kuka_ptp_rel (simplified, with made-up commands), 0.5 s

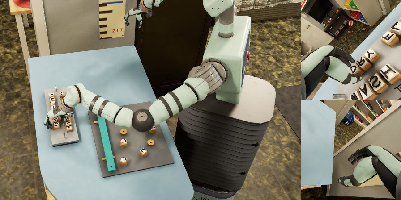R joints 93 70 -70 118 89 -90 101, 542 -171 163, 0 1 -100, 100 0 0, 47, tips 12 10 104, 17 70 105, 4 69 105. L joints 55 61 -30 68 65 -81 71, 653 480 42, 0 0 -100, -83 -56 0, 33, tips 13 -16 105, 18 -62 105, 3 -62 105. Torso joints 182. Base. Camera 41 1379 1308, 16 -67 -72, -95 -31 8

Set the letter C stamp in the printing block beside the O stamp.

R: PTP_REL {A1 0.00, A2 -0.04, A3 0.00, A4 -0.05, A5 0.00, A6 0.00, A7 -0.02}
R: GRIP(46.9)
L: PTP_REL {A1 1.43, A2 1.30, A3 0.94, A4 1.22, A5 2.40, A6 -3.44, A7 0.45}
L: GRIP(31.9)
